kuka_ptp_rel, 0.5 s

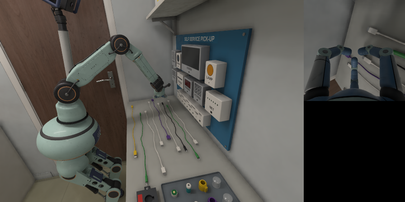R joints -13 43 96 -94 -38 -135, 543 302 76, 23 71 -67, -21 -64 -74, 19, tips 0 -16 135, 16 9 134, -16 9 134. Torso joints 255. Base. Camera 319 -789 539, 12 90 -42, 98 -17 -9

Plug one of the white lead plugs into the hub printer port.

GRIP(6.4)
SET_thumb({thumb_x 0.0, thumb_y 25.0, thumb_z -10.9})
SET_index({index_x -2.2, index_y -1.7, index_z 4.8})
SET_middle({middle_x 2.2, middle_y -1.7, middle_z 4.8})
